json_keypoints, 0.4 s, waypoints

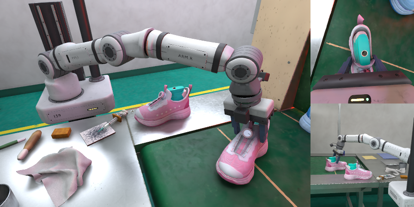R 636 574 83, 7 27 -96, 88 43 18, 62. Camera 948 205 450, -82 23 -52, 30 95 -5
{"arm": {"points": [627.8, 541.7, 198.7, 599.8, 556.0, 75.7, 672.7, 591.4, 90.9]}}

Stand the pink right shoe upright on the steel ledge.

{"arm": {"points": [622.9, 535.8, 231.8, 610.0, 556.9, 111.2, 658.0, 580.7, 122.7]}}
